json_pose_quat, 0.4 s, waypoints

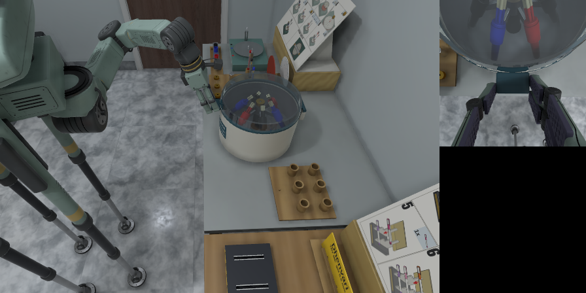R 607 -1 168, 33 -11 -94, -34 -94 -1, 50. Base. Camera 373 -624 732, 25 59 -77, 92 -38 1
{"arm": {"position": [0.607, -0.001, 0.168], "rotation": [0.025, 0.969, -0.168, 0.176], "gripper": 0.050}, "base": [0.000, 0.000, 0.000]}

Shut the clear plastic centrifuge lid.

{"arm": {"position": [0.599, 0.001, 0.184], "rotation": [0.029, 0.969, -0.172, 0.174], "gripper": 0.066}}
